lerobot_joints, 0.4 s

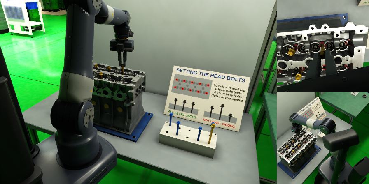R joints -19 27 76 0 78 -6, 495 149 338, 0 0 -100, 41 -91 0, 12. Torso joints 472. Base. Camera -267 -494 718, 71 51 -48, 58 -81 1
{"j1.pos": -18.9, "j2.pos": 27.0, "j3.pos": 75.7, "j4.pos": 0.0, "j5.pos": 77.5, "j6.pos": -5.6, "grip.pos": 11, "t1.pos": 471.8, "forward.pos": 0.0, "left.pos": 0.0, "turn_left.pos": 0.0}

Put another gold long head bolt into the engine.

{"j1.pos": -18.9, "j2.pos": 28.7, "j3.pos": 78.5, "j4.pos": 0.0, "j5.pos": 73.2, "j6.pos": -5.6, "grip.pos": 25, "t1.pos": 471.8, "forward.pos": 0.2, "left.pos": 0.2, "turn_left.pos": 0.0}
